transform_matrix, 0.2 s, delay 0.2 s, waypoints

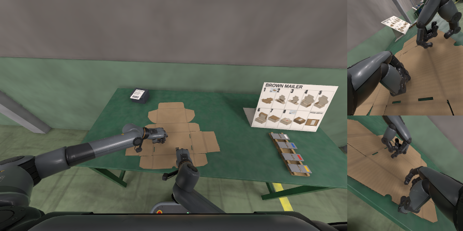R 364 -35 15, 10 0 -100, 100 2 10, 21, tips 17 21 108, 26 72 109, 6 43 75, -13 40 67. L 482 63 21, 9 -24 -97, -34 91 -26, 0, tips 23 -44 81, 23 -38 119, 6 -44 75, -13 -40 67. Base. Head 0 49. Camera 128 0 666, 66 0 -75, 0 -100 0
right matrix: -0.020 0.995 0.097 0.364 1.000 0.020 0.001 -0.035 -0.001 0.097 -0.995 0.015; gripper: 0.021; thumb: 0.017 0.021 0.108; index: 0.026 0.072 0.109; middle: 0.006 0.043 0.075; ring: -0.013 0.040 0.067
left matrix: -0.937 -0.337 0.089 0.482 -0.349 0.906 -0.240 0.063 0.001 -0.256 -0.967 0.021; gripper: 0.000; thumb: 0.023 -0.044 0.081; index: 0.023 -0.038 0.119; middle: 0.006 -0.044 0.075; ring: -0.013 -0.040 0.067
base: 0.000 0.000 0.000
head: -0.002 0.852

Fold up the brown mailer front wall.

right matrix: -0.003 0.996 0.085 0.394 1.000 0.003 0.000 -0.045 0.000 0.085 -0.996 0.015; gripper: 0.020; thumb: 0.017 0.021 0.107; middle: 0.006 0.044 0.074
left matrix: -0.937 -0.337 0.089 0.462 -0.349 0.906 -0.240 0.063 0.000 -0.256 -0.967 0.026; thumb: 0.023 -0.045 0.081; index: 0.024 -0.047 0.123
head: -0.005 0.854
